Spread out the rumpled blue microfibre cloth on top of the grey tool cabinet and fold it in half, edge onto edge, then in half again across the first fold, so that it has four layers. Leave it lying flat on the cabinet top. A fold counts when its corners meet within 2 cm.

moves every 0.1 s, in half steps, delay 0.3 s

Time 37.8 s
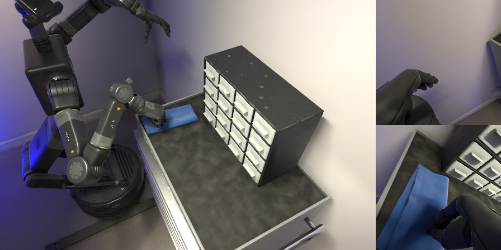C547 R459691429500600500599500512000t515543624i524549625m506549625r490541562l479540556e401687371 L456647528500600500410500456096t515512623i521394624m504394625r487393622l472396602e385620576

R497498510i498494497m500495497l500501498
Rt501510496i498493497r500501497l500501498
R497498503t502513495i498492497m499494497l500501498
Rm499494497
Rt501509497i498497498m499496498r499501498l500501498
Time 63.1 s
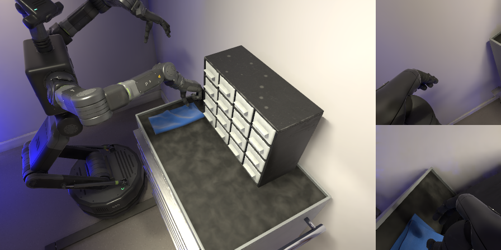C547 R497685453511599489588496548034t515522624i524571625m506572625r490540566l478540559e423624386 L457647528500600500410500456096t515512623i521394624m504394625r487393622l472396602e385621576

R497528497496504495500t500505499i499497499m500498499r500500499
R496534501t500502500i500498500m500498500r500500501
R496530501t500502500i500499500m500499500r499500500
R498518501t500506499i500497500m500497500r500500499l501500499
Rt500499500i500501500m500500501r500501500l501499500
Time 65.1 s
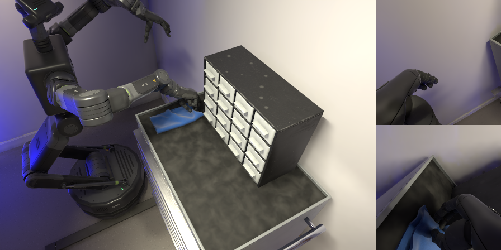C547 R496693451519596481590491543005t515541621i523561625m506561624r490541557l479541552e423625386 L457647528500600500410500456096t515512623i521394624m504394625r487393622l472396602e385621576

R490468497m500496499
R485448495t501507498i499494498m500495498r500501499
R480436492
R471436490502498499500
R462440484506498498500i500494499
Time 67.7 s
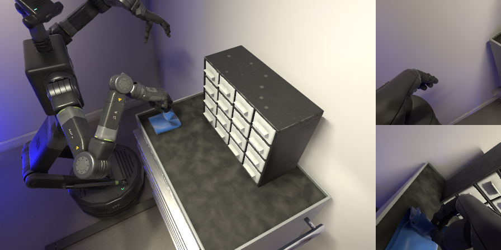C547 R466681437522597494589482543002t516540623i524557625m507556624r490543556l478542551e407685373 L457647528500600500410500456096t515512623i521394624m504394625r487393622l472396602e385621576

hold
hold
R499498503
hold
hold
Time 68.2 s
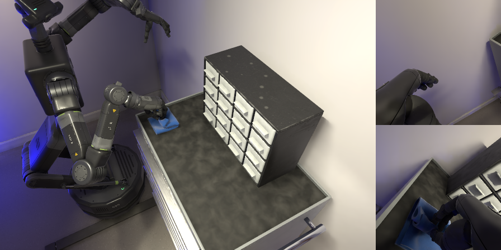C547 R461687434523597496589481542002t516540623i524557625m507556624r490543556l478542551e400696376 L456647528500600500410500456096t515512623i521394624m504394625r487393622l472396602e385621576

R501498502
hold
R499498503
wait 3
Rt500505498i499498499m499500499r500499502l500499501
Rt499494501i499506500m500507501r500498507l500499503
Rt499487501i500511500m500511501r500498506l501497506
Rt499485501i500510500m500511501l501498507
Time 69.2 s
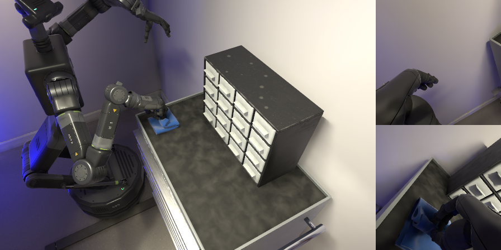C547 R462687435523597496589481542002t516540623i524557625m507556624r490543556l478542551e400696376 L456647528500600500410500456096t515512623i521394624m504394625r487393622l472396602e385621576

Rt500490500m500506500r500500502
Rt500496500m500502500r500500502
Rr500500502
Rr500500502
Rt500501500r500500502
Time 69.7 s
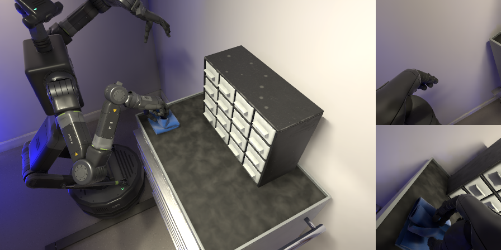C547 R462687435523597496589481542029t515525624i524568625m506568625r490540564l479539559e400696376 L456647528500600500410500456096t515512623i521394624m504394625r487393622l472396602e385621576

hold
Rt500503500i500499500m500499500
R496494500501500502500t501507499i500497500m500497499r500500498l500501498
R482480496503502508500t501508498i500496499m500496499r500500497l501500497
R470464494505504513500t500505499r500500497l501500497
R468450495505506513500t499500500i500499500m500499500r500500497l501500498e522454485
R479444495503504509500t499493502i500504501m500504501r500500502l500500502e516434475
R499444492503506508500m500504501r500500502e514426475
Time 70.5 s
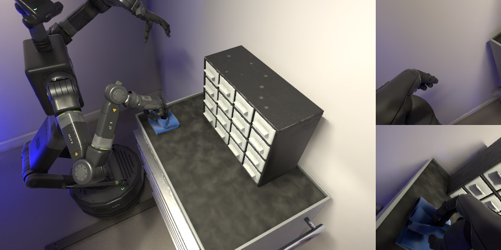C547 R460686434521598496589483542020t516531623i524566625m506566624r490540564l479539558e401695375 L457647528500600500410500456096t515512623i521394624m504394625r487393622l472396602e385621576

R520450486502510510500t500495501
R538458477503518514500r500500502l500500502
R548470474504522516500
R546476474504522516500
R537482480502516512500
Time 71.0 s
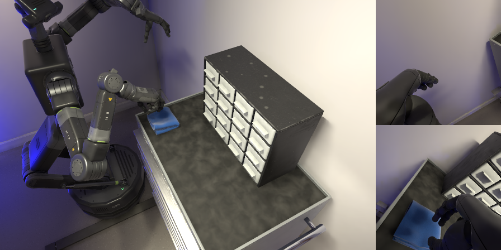C547 R458673432512599498593490536027t515526624i524568625m506568625r490540564l479539558e406680371 L456647528500600500410500456096t515512623i521394624m504394625r487393622l472396602e385620576

R519488489502510506500
R505494496
hold
hold
hold
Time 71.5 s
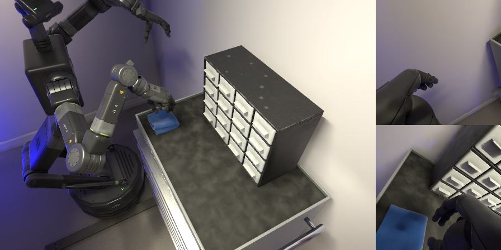C547 R467668426500600500598500521028t515526624i524568625m506568625r490540566l479539560e408666369 L457647528500600500410500456096t515512623i521394624m504394625r487393622l472396602e385620576

R492522501
R485544499
R480560497
R482560498
R487562499
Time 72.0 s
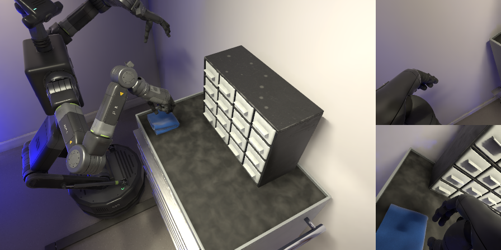C547 R467671426500600500598500521028t515526624i524568625m506568625r490540566l479539560e408668369 L456647528500600500410500456096t515512623i521394624m504394625r487393622l472396602e385620576

R492558501498500501500
R496548501
R498534501
R498518501
hold
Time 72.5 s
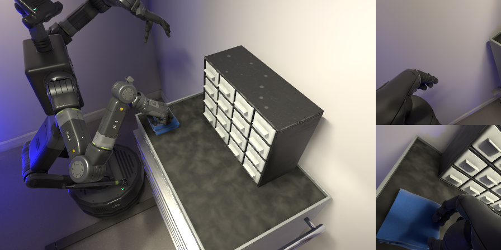C547 R464687425500600500598500521028t515526624i524568625m506568625r490540566l479539560e403686371 L456647528500600500410500456096t515512623i521394624m504394625r487393622l472396602e385620576

hold
R498474501
R498448501t500499500
R500426496
R502420489t500497500i500502500m500503500
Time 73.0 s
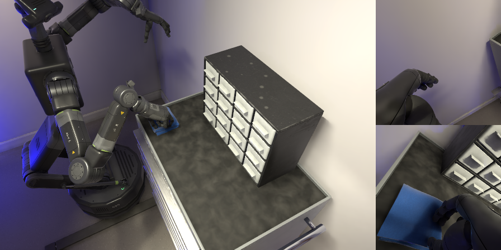C547 R464690425500600500598500521028t515526624i524568625m506568625r490540566l479539560e401689372 L456647528500600500410500456096t515512623i521394624m504394625r487393622l472396602e385620576

R502422478500508496500t500492500i500508500m500508500
R503424469501514491500t500487500i500513500m500513500
R506420459502518489500t500483500i500516500m500516500
R508412452501518487500t500482500i500517500m500517500
R508412452500518487500t500482500i500517500m500517500
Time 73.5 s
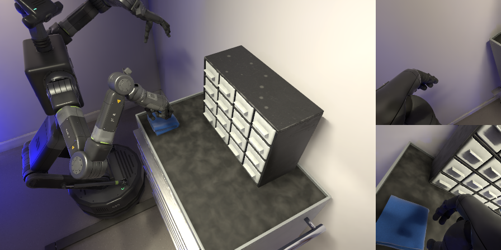C547 R465672422502600500598498517039t515520624i524574625m506574625r490540566l479539560e406678370 L457647528500600500410500456096t515512623i521394624m504394625r487393622l472396602e385620576

R507418457500518489500t500483499i500517499m500517500
R506430464499516492500t500487498i500512499m500513500
R505446473500512494500i500506499
R503468484
R500488494499502498500
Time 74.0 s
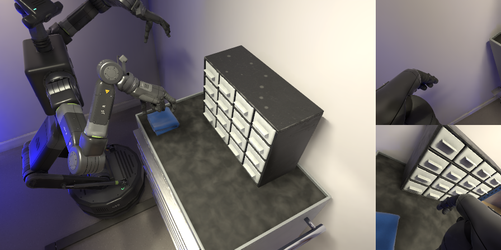C547 R467652410511599501599489502095t515492624i524602625m506602626r490540566l479539560e409668369 L456647528500600500410500456096t515512623i521394624m504394625r487393622l472396602e385620576

hold
hold
hold
hold
hold
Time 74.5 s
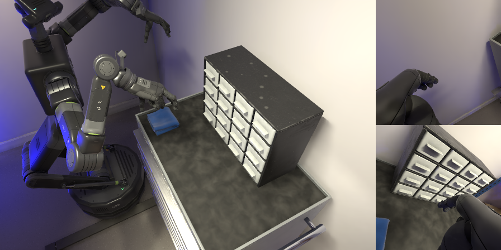C547 R468647407514599500599486498096t515488623i524606624m506606625r490540566l479539560e409663368 L457647528500600500410500456096t515512623i521394624m504394625r487393622l472396602e385620576

hold
hold
hold
hold
hold
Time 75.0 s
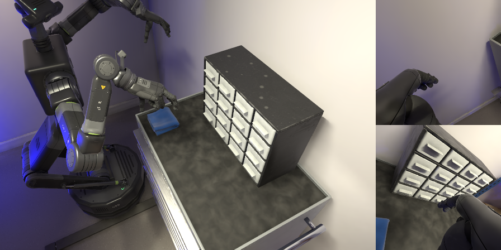C547 R468647407514599500599486498096t515487623i524606624m506606625r490540566l479539560e409663368 L456647528500600500410500456096t515512623i521394624m504394625r487393622l472396602e385620576

hold
hold
hold
hold
hold
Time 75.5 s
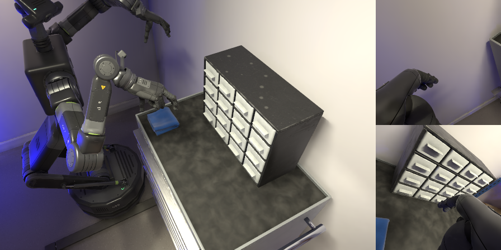C547 R468647407514599500599486498096t515487623i524606624m506606625r490540566l479539560e409663368 L456647528500600500410500456096t515512623i521394624m504394625r487393622l472396602e385620576

done
